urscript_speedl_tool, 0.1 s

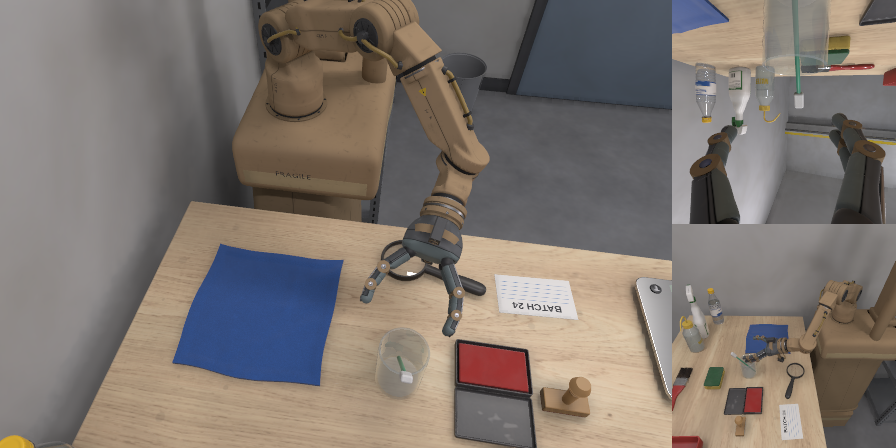R 96 535 308, -37 35 -86, 93 8 -37, 96, tips 0 -56 123, 10 54 124, -10 54 124. Camera 695, 0 76 64, 100 0 0

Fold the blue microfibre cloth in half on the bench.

speedl(in_tool([0.039, -0.082, -0.010, 0.21, 0.50, -0.31]), a=5)
rq_move(64)
set_thumb([0.000, 0.030, 0.000])
set_index([0.000, -0.044, 0.000])
set_middle([0.000, -0.044, 0.000])
